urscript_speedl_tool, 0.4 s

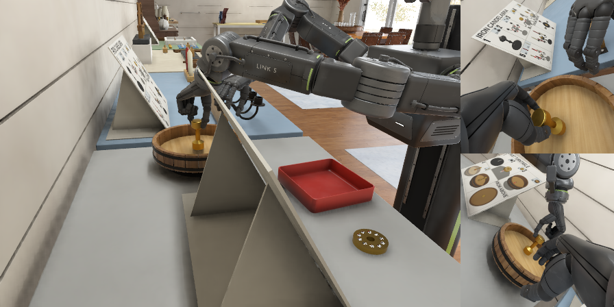R 9 259 868, -21 94 -26, -59 -34 -74, 44, tips 13 11 105, 18 67 106, 4 67 105, -11 68 102, -23 70 92. L -77 257 762, 0 100 0, 75 0 -66, 15, tips 13 -20 104, 12 -57 105, 5 -37 61, -8 -34 54, -18 -33 49. Base. Camera 366, 0 41 91, 100 -1 0

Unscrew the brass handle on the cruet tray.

speedl(in_tool([0.000, 0.000, 0.000, 0.00, 0.00, 0.00]), a=5) # right
rq_move(116) # right
set_thumb([0.000, 0.000, 0.000]) # right
set_index([0.000, 0.000, 0.000]) # right
set_middle([0.000, 0.000, 0.000]) # right
set_ring([0.000, 0.000, 0.000]) # right
set_little([0.000, 0.000, 0.000]) # right
speedl(in_tool([0.002, -0.001, 0.000, 0.00, 0.00, -0.36]), a=5) # left
rq_move(255) # left
set_thumb([0.001, -0.012, -0.001]) # left
set_index([0.001, 0.010, -0.003]) # left
set_middle([0.000, 0.000, -0.009]) # left
set_ring([0.000, 0.000, -0.007]) # left
set_little([0.001, -0.001, -0.006]) # left
set_base([0.000, 0.000, 0.000])
